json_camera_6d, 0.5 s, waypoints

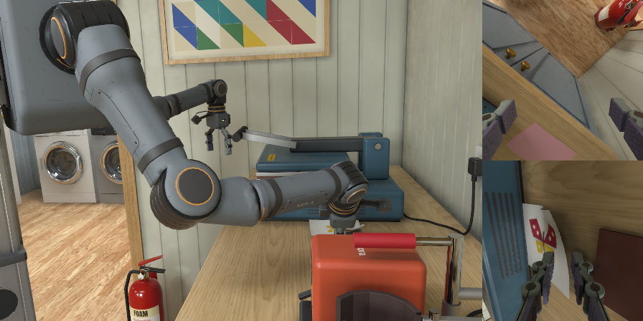R 231 164 950, 14 54 83, -8 84 -53, 22. L -80 -28 1450, 4 98 21, -59 -14 79, 106. Camera 400, -5 -98 -21
{"right": {"position": [0.231, 0.164, 0.950], "rotation": [0.988, -0.009, -0.155, -0.076, 0.843, -0.533], "gripper": 0.022}, "left": {"position": [-0.080, -0.028, 1.450], "rotation": [-0.803, 0.159, -0.575, -0.595, -0.142, 0.791], "gripper": 0.106}}

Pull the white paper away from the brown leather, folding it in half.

{"right": {"position": [0.234, 0.149, 0.969], "rotation": [0.988, -0.009, -0.155, -0.076, 0.843, -0.533], "gripper": 0.022}, "left": {"position": [-0.080, -0.028, 1.450], "rotation": [-0.803, 0.160, -0.575, -0.595, -0.141, 0.791], "gripper": 0.106}}
